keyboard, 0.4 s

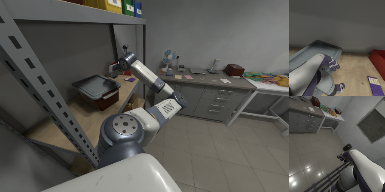R 362 93 86, 0 100 0, 94 0 34, 96, tips 15 -12 123, 21 106 124, 4 106 125, -13 107 122, -28 104 102. L -186 274 646, 1 71 71, 100 -2 1, 44, tips 15 -18 124, 23 -76 126, 6 -77 125, -10 -40 66, -21 -39 60. Base. Camera 464, 0 59 81, 100 0 0

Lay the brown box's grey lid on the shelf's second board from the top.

L> a51 f5 s24 k8 q11 l7
